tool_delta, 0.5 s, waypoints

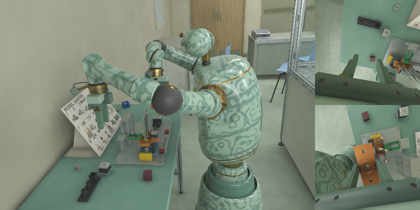R -36 443 1140, -4 98 -21, -99 -1 14, 44. L -232 407 879, -1 100 0, 15 0 99, 46. Base. Camera 704, -3 37 93, 100 8 0

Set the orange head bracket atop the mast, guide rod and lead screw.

R515539507500500500491 L500500500500499500500 B500500500
